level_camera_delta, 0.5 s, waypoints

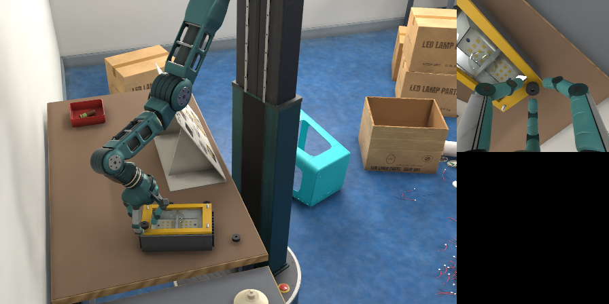R -234 1018 1076, 0 100 -1, -93 0 -37, 40, tips 0 -28 152, 25 14 152, -25 14 152. Base. Camera 1117, 0 58 81, 100 0 0

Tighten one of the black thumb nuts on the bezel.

R500499500501368500500t500500500i500500500m500500500 B500500500
